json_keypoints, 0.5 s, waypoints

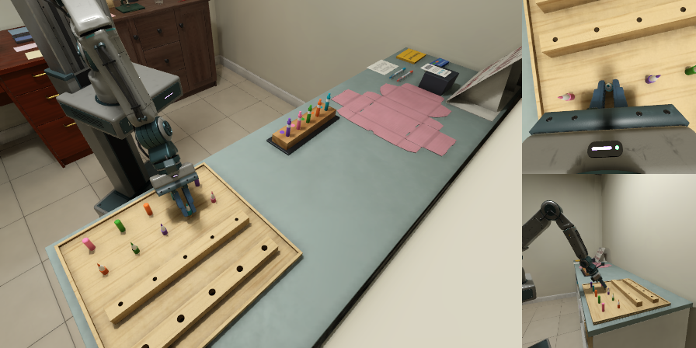R 575 -269 39, 51 -27 -82, -47 -88 0, 13. Camera 942 -566 657, -30 61 -73, 89 46 2
{"arm": {"points": [513.9, -236.6, 137.3, 582.3, -254.3, 38.9, 567.0, -283.3, 38.9]}}

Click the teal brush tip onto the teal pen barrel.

{"arm": {"points": [518.1, -223.3, 162.3, 583.6, -246.2, 63.9, 574.2, -264.3, 63.9]}}
